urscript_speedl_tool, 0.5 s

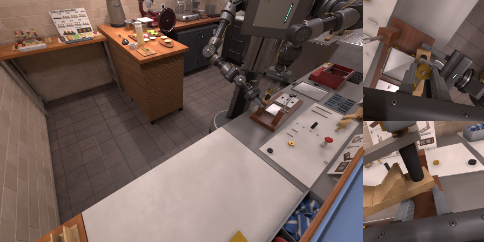R 520 603 745, 60 36 -71, -76 -1 -65, 32. L 519 490 745, -1 100 0, -81 -1 58, 27. Base. Camera 1580, 0 71 70, 100 0 0

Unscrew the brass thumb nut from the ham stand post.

speedl(in_tool([0.000, 0.000, 0.000, 0.00, 0.00, 0.00]), a=5) # right
rq_move(204) # right
speedl(in_tool([0.001, 0.000, -0.002, 0.01, 0.00, -2.20]), a=5) # left
rq_move(255) # left
set_base([0.000, 0.000, 0.000])
